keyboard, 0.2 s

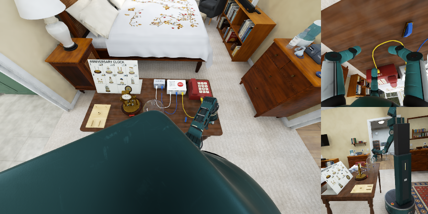R 331 753 348, 2 95 31, -64 -23 74, 76, tips 0 -46 153, 40 23 152, -40 23 153. Base. Head 64 60. Camera 844, 0 87 50, 100 0 0

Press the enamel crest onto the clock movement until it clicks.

> a2 r1 s19 k6 q6 l1
